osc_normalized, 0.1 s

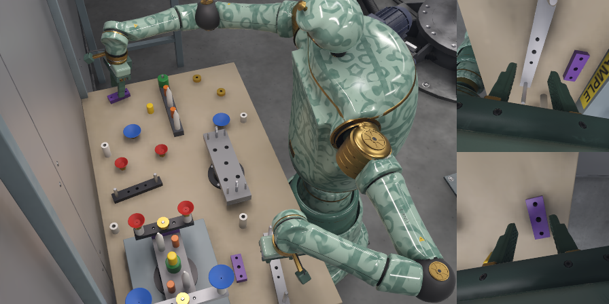R 670 -310 52, 15 7 -99, 36 -93 -2, 48. L 286 375 95, 0 -18 -98, 100 -1 0, 48. Base. Camera 503 857 1223, -10 -59 -80, -99 16 1

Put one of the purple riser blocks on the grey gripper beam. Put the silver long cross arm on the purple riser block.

[0.000, 0.000, 0.000, 0.000, 0.000, 0.000, 0.13, 0.000, 0.000, 0.000, 0.000, 0.000, 0.000, 0.13, 0.000, 0.000, 0.000]
